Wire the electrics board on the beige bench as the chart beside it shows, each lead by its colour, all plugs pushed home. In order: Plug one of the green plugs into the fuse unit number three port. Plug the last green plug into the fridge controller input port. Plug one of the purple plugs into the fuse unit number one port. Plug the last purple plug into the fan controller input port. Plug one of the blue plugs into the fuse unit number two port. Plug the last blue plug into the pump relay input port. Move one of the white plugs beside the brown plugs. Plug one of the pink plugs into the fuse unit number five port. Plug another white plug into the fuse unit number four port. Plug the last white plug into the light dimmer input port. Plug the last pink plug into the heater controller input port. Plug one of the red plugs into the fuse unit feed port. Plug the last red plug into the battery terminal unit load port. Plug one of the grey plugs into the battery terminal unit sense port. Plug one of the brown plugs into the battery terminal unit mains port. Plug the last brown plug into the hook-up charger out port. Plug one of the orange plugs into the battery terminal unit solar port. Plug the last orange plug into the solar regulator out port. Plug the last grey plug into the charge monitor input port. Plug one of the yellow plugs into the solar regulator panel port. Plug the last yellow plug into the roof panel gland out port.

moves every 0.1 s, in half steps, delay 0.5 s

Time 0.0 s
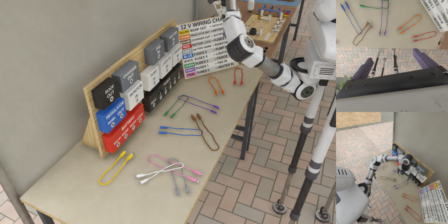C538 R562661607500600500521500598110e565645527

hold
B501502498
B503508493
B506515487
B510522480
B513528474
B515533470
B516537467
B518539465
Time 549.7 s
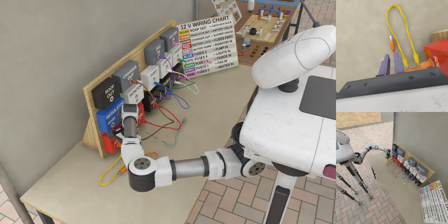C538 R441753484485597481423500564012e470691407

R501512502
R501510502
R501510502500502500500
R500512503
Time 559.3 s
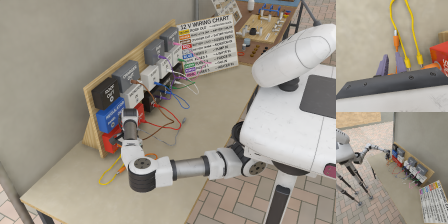C538 R443758484490598486419500559020e471690405

hold
hold
hold
hold
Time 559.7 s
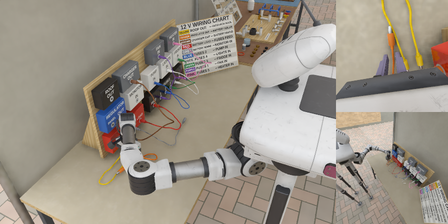C538 R442765486492599489420501560020e470695406

R499502498
R500504500
R500506500
R500506500
R500506500
R500504500
hold
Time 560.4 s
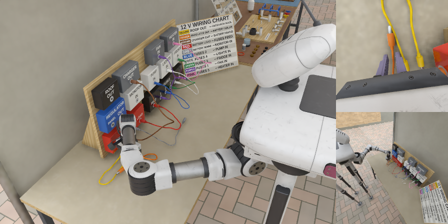C538 R442766486492599489420500560020e470696406

hold
R498500501500500500505
R497500502
R497500502500500500509
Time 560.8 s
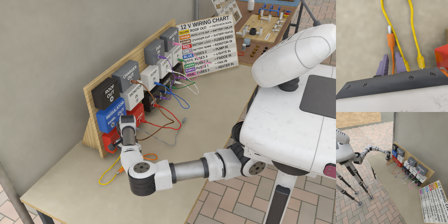C538 R442767486492599489420500560020e470696407

R494500502
R494500502501500502504
R494500505
R494500505500500500505
R495502504
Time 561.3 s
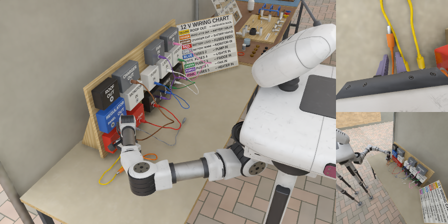C538 R441768487492599489420500560020e470696407

R494502502500500500504
R494500502
R494500502
hold
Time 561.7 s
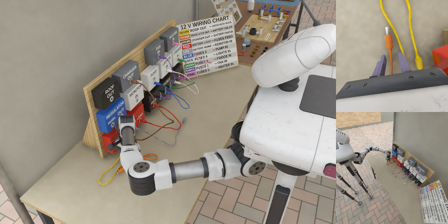C538 R440768487492599490420500560033e470696407

hold
hold
R499500498498500501503
R498498494495502504503
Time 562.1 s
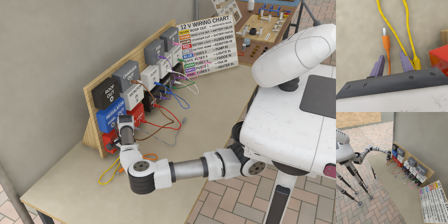C538 R439768488492599489420500560042e470697409

R496498491492502506496
R494500489492502506500
R496500491492504506490
R496500491492504506500
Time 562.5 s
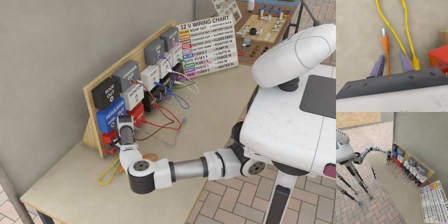C538 R438768488492599489420500560042e470697409

R494500492492502506497
R494500492492502506500
R496500491492504506500
R496500491492504506500
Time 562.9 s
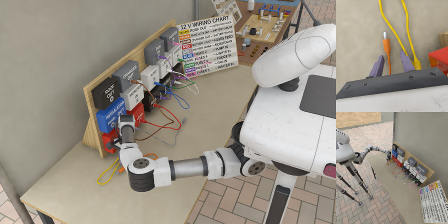C538 R437768486487598484422500562036e470695410

R496500491492502506495
R497498492492502506500
R497498492492504506500
R496500491492504506500
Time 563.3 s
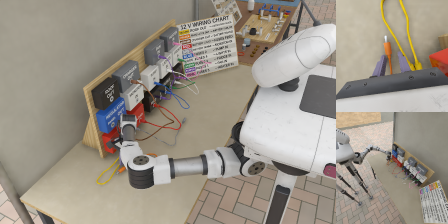C538 R436768484482596478423500564033e469693411

R494500492493502508495
R494500492493502508500
R497500492492504506500
R496498491492504506500
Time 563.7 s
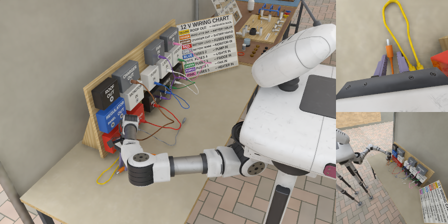C538 R436767482478594474424500565028e469692412

R497498492494502505500
hold
R500502500
hold
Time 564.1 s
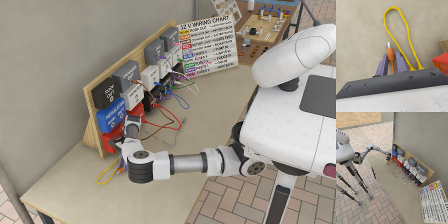C538 R434768481472591469426500567023e469690413

R500502500
R500502500
R500504500
hold
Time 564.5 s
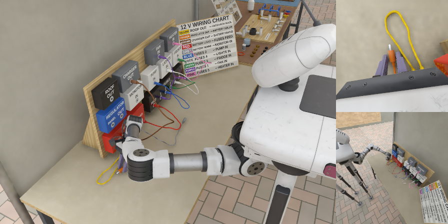C538 R434767479469589467427500568023e469689414

R500500500
hold
hold
hold
hold
hold
R500500500500500500477
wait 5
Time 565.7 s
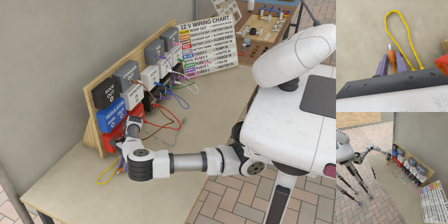C538 R434768479469589467427500568023e469689414

R508494497500504500500
R515486494500508500500
R523476490501512502500
R530472490502516499500
R537472490502520499500
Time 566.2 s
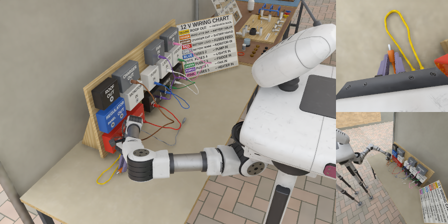C538 R434768479469589467427500568016e469689414

R542474489500524500500
R543478490500526500500
R542478493499526498500
R542478493499526498500
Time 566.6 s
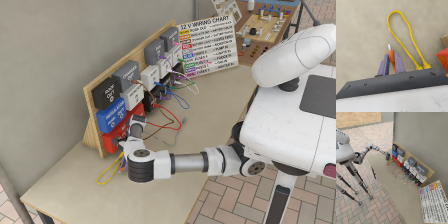C538 R438764478467589469432499573016e470687411

R541476494500528500500
R536474501501528502500
R530472507503528500500
R526472511503528500500
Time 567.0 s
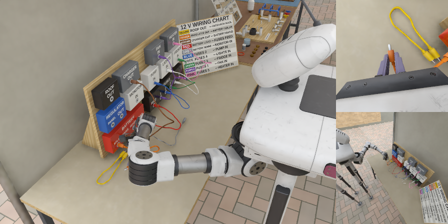C538 R447759476462589476446499584016e472681404

R524472512503528500500
R521472512506530501500
R522470513506530501500e514494469
R522472513504528499500
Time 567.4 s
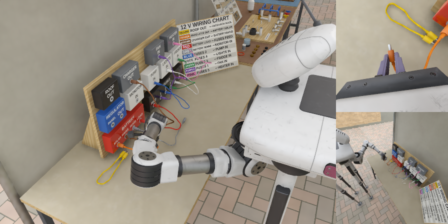C538 R455753475457589485465499594016e475676398

R521474514504528499500
R519472516504528499500
R518468517507528500500
R509468526507526500500
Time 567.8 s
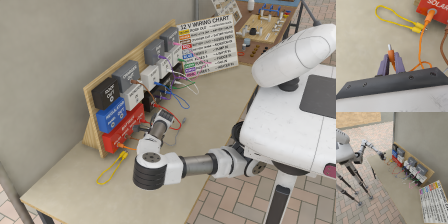C538 R460747478454589498486495599016e478672393

R501466534507522500500
R496466541508520497500
R496468541508520497500
R494468539509520498500
